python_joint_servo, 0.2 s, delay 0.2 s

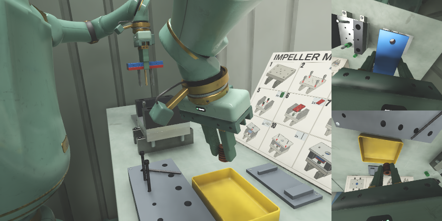R joints 96 54 -104 126 -139 78 33, 450 -190 110, 31 13 -94, -40 92 0, 20. L joints 102 65 -80 120 141 -125 -80, 416 297 245, 0 0 -100, -1 100 0, 56. Torso joints 306. Base. Camera 265 -479 287, 26 92 -27, 95 -29 -7
right.servo_j([1.683, 0.947, -1.817, 2.206, -2.427, 1.366, 0.576])
right.gripper.move(0.020)
left.servo_j([1.772, 1.136, -1.398, 2.086, 2.466, -2.182, -1.399])
left.gripper.move(0.056)
torso.move(0.306)
base.move(0.000, 0.000, 0.000)

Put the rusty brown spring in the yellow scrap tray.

right.servo_j([1.589, 0.967, -1.840, 2.148, -2.480, 1.261, 0.558])
right.gripper.move(0.000)
left.servo_j([1.778, 1.134, -1.399, 2.086, 2.471, -2.187, -1.395])
left.gripper.move(0.046)
